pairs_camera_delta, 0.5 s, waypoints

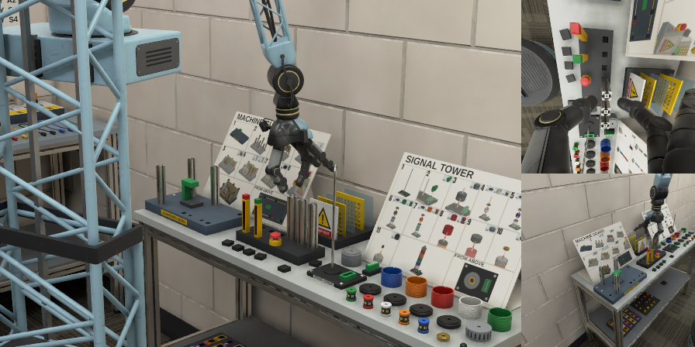R 81 21 2168, 7 94 33, 76 -27 60, 32, tips 0 -29 176, 30 124 158, 0 26 178, -30 124 158. Camera 802, 0 -96 -28

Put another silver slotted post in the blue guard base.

position x=+0 y=+35 z=+9 rotation rx=-0.3 ry=+0.0 rz=+0.3 grip=-10 thumb thumb_x=+0 thumb_y=+7 thumb_z=+0 index index_x=+0 index_y=+1 index_z=-1 middle middle_x=+0 middle_y=-7 middle_z=+0 ring ring_x=+0 ring_y=+1 ring_z=-1
